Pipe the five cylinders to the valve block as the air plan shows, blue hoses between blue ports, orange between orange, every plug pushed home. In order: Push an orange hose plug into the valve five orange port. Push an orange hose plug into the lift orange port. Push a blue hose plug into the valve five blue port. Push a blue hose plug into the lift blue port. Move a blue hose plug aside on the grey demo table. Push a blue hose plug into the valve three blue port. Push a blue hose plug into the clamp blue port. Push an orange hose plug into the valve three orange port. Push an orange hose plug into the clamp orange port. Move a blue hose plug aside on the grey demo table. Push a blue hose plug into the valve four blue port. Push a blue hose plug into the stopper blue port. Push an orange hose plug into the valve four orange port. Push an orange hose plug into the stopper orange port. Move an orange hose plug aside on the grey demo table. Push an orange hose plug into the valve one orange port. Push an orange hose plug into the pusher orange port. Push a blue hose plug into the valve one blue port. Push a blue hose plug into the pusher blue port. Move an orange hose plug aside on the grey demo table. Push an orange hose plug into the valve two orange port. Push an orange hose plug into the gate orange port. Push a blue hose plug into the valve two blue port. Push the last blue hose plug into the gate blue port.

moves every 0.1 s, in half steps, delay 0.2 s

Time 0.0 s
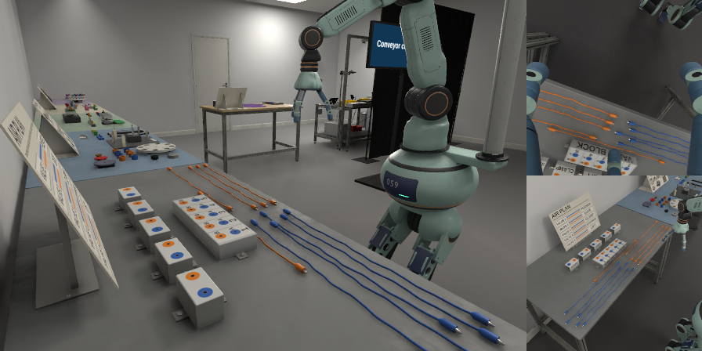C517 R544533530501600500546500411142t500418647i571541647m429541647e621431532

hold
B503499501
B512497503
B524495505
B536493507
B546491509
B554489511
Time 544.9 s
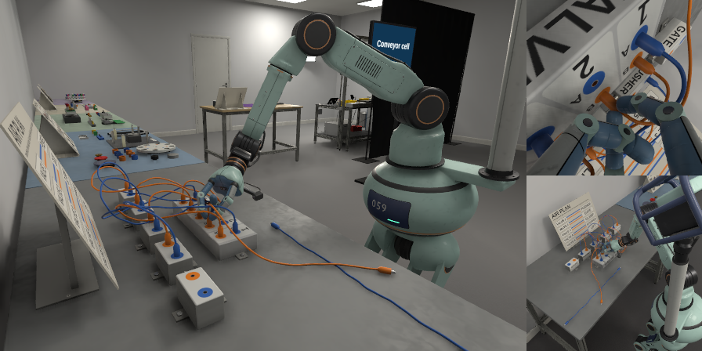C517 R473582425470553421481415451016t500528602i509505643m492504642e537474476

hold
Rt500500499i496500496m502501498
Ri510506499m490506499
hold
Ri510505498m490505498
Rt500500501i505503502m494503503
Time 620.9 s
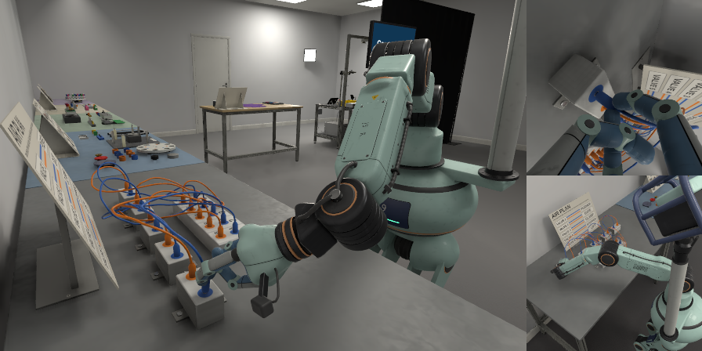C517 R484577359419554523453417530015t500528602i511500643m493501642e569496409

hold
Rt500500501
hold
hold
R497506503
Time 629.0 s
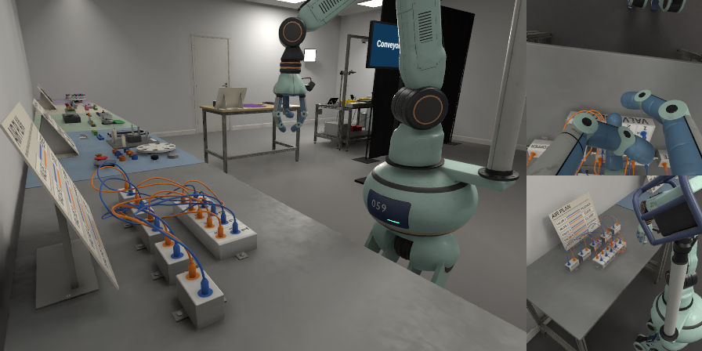C517 R523535481500600500518500402026t500529602i515508646m485509647e599428479

Rt500434539i523513500m481511500
Rt500433522i528516501m475515501
Rt500452506i533519500m469518500
Rt500459501i534520500m464521500
Rt500468499i526515499m472516499
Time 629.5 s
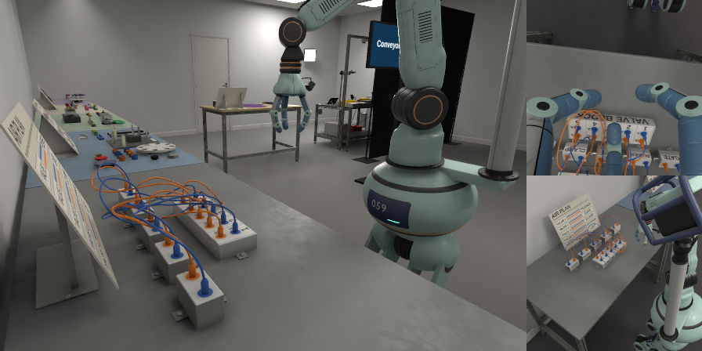C517 R523535481500600500518500402059t500465647i535520647m468519647e599428479

Rt500478498
Rt500492499i506503499m493504499
Rm497502499
Rt500500499
Rt500500499
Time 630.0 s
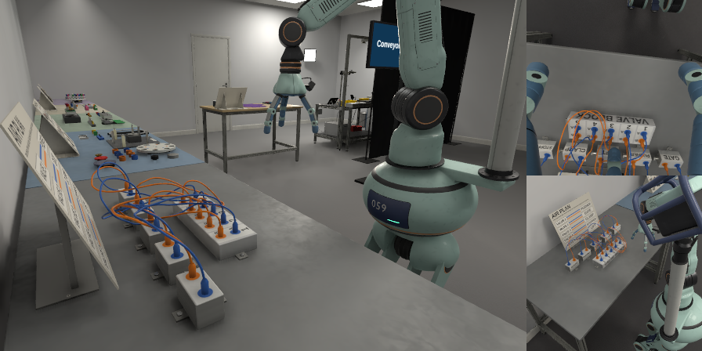C517 R523535481500600500518500402142t500418647i571540647m430540647e599428479

hold
hold
Rt500500501
hold
hold
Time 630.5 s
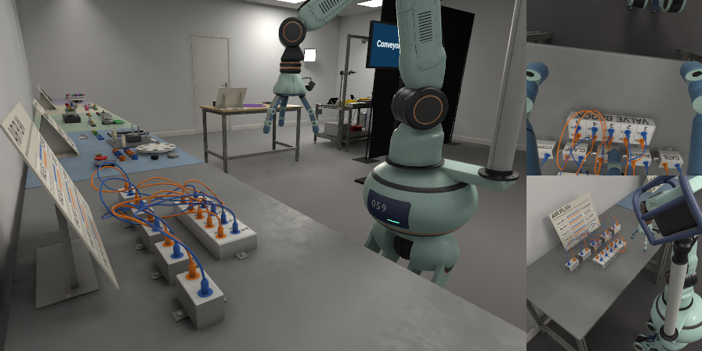C517 R523535481500600500518500402142t500418646i572541647m429541647e599428479

hold
hold
hold
hold
hold
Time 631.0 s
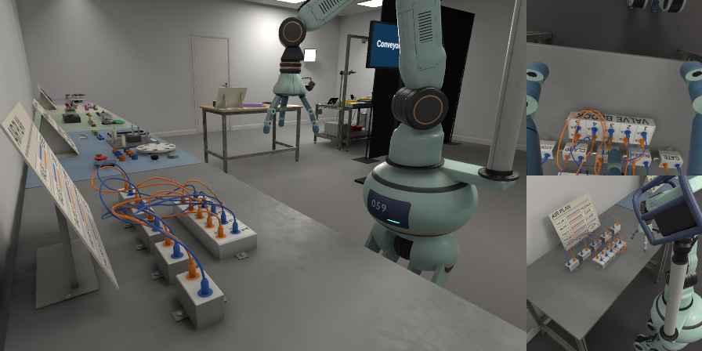C517 R523535481500600500518500402142t500418647i572541647m429541647e599428479

done
